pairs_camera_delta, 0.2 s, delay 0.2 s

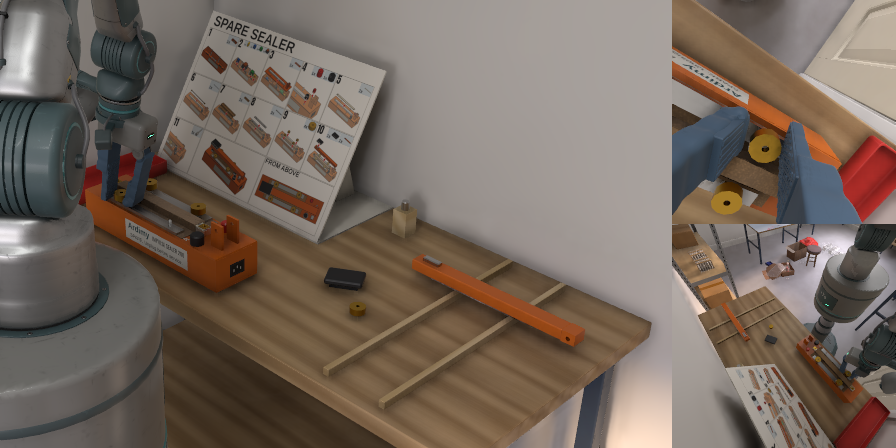R -358 -52 1794, -17 84 52, -89 -36 28, 29. Base. Camera 895, 4 -88 -47

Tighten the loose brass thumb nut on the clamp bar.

position x=+0 y=+1 z=-1 grip=-10 | base forward=+0 left=+0 turn_left=+0.0
